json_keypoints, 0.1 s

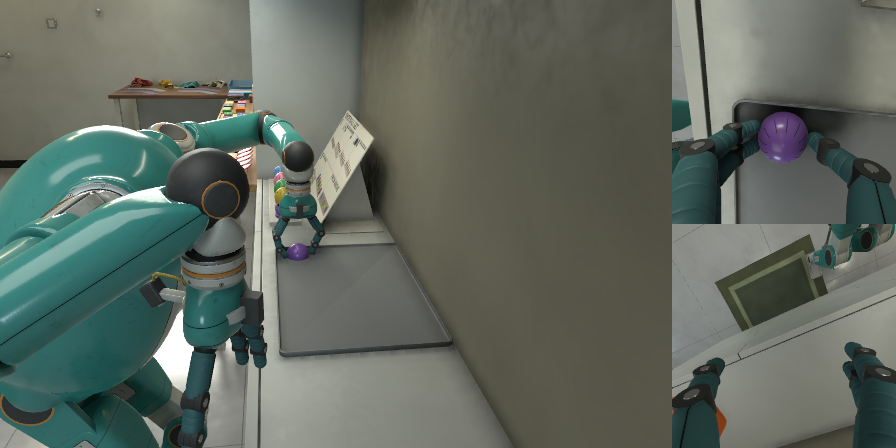R 250 -480 168, 0 0 -100, 36 93 0, 126, tips 0 -75 146, 12 74 147, -12 74 147. L 374 186 21, -1 0 -100, 100 4 0, 50, tips 0 34 146, 12 -33 147, -12 -33 147. Base. Camera 301 -908 543, 14 91 -38, 99 -14 2
{"right": {"points": [250.0, -480.4, 287.9, 223.2, -548.6, 168.1, 276.2, -412.4, 167.8], "thumb": [0.0, -74.9, 145.6], "index": [11.5, 73.7, 146.7], "middle": [-11.5, 73.7, 146.7]}, "left": {"points": [374.9, 185.3, 140.7, 409.4, 187.1, 20.5, 339.3, 184.3, 20.8], "thumb": [0.0, 34.0, 145.7], "index": [11.5, -33.1, 146.8], "middle": [-11.5, -33.4, 146.6]}, "base": [0.0, 0.0, 0.000]}

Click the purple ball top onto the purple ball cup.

{"right": {"points": [250.2, -480.3, 287.9, 223.4, -548.5, 168.0, 276.3, -412.3, 167.8], "index": [11.5, 73.6, 146.8], "middle": [-11.5, 73.6, 146.8]}, "left": {"points": [374.7, 185.3, 138.7, 401.3, 186.7, 18.6, 346.7, 184.5, 18.8], "thumb": [0.0, 30.9, 145.8], "index": [11.5, -30.4, 146.8], "middle": [-11.5, -31.1, 146.7]}, "base": [0.0, 0.1, 0.000]}
